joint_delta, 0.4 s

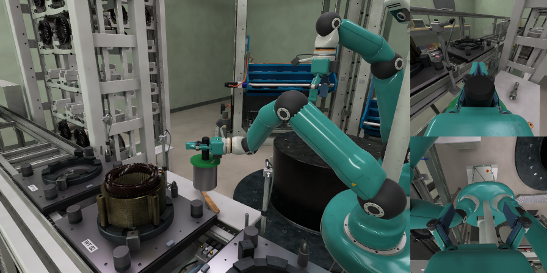R joints -58 25 63 -11 109 56, 303 54 1270, 0 0 -100, 0 -100 0, 96. L joints -7 42 103 -137 75 -40, 688 288 1073, 80 60 -2, 60 -80 -1, 5. Torso joints 536. Camera 32 948 1430, 62 -71 -33, -75 -66 0

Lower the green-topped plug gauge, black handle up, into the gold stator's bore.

R497495508500496503500 L486351539565445407496
